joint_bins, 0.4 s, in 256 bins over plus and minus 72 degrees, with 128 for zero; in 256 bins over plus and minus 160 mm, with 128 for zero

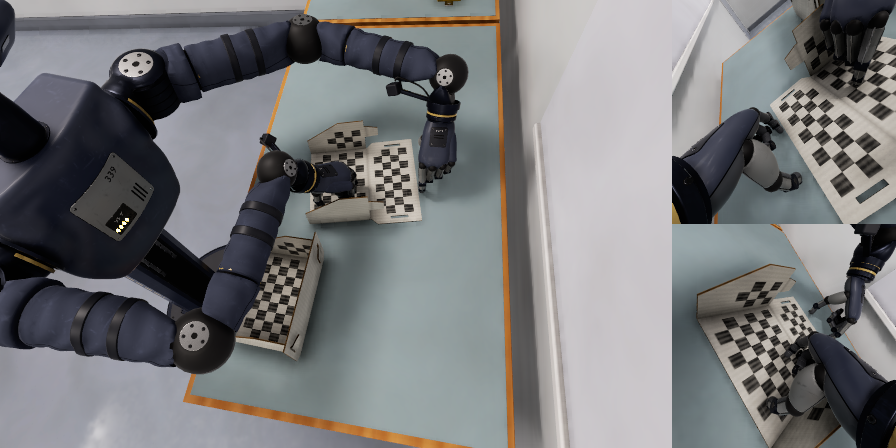R joints 78 -7 -91 90 -131 66 -128, 424 233 16, 0 0 -100, 64 77 0, 47, tips 13 5 123, 15 90 124, 6 43 74, -10 41 66, -21 39 60. L joints 78 48 -80 55 116 -81 -72, 595 341 16, -11 5 -99, -22 97 8, 47, tips 15 -5 123, 15 -90 124, 6 -44 74, -10 -40 66, -21 -39 60. Torso joints 630. Camera 685 -177 764, -28 39 -88, 93 34 -14

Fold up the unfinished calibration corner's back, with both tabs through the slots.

128 128 128 128 128 128 128 85 128 128 128 128 128 128 128 128 128 128 128 128 128 128 128 127 131 129 133 129 129 129 125 128 128 128 128 128 129 128 128 128 128 128 128 128 128 128 128
